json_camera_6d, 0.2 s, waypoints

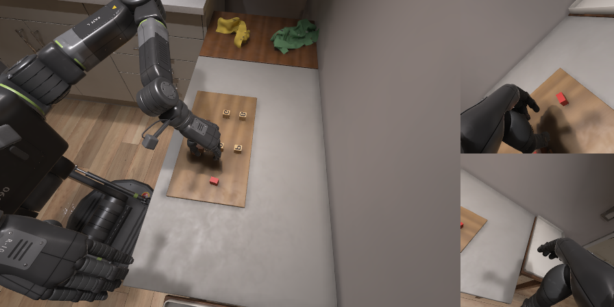R -223 159 350, -2 49 87, 95 29 -14, 96, tips 15 -12 123, 21 106 124, 4 106 125, -13 107 122, -28 104 102. L -71 5 636, -2 48 88, -97 -24 11, 24, tips 15 -19 124, 15 -74 125, 6 -44 73, -10 -41 64, -22 -40 57. Camera 638, 2 -49 -87
{"right": {"position": [-0.223, 0.159, 0.350], "rotation": [0.324, -0.823, 0.467, 0.946, 0.293, -0.140], "gripper": 0.096, "thumb": [0.015, -0.012, 0.123], "index": [0.021, 0.106, 0.124], "middle": [0.004, 0.106, 0.125], "ring": [-0.013, 0.107, 0.122], "little": [-0.028, 0.104, 0.102]}, "left": {"position": [-0.071, 0.005, 0.636], "rotation": [-0.259, 0.844, -0.469, -0.966, -0.237, 0.106], "gripper": 0.024, "thumb": [0.015, -0.019, 0.124], "index": [0.015, -0.074, 0.125], "middle": [0.006, -0.044, 0.073], "ring": [-0.010, -0.041, 0.064], "little": [-0.022, -0.040, 0.057]}}

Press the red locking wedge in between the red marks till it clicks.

{"right": {"position": [-0.223, 0.159, 0.349], "rotation": [0.324, -0.824, 0.465, 0.946, 0.293, -0.141], "gripper": 0.096, "thumb": [0.015, -0.012, 0.123], "index": [0.021, 0.106, 0.124], "middle": [0.004, 0.106, 0.125], "ring": [-0.013, 0.107, 0.122], "little": [-0.028, 0.104, 0.102]}, "left": {"position": [-0.054, 0.045, 0.617], "rotation": [-0.325, 0.823, -0.466, -0.946, -0.293, 0.142], "gripper": 0.025, "thumb": [0.015, -0.019, 0.124], "index": [0.015, -0.073, 0.125], "middle": [0.006, -0.044, 0.074], "ring": [-0.010, -0.041, 0.064], "little": [-0.022, -0.040, 0.058]}}
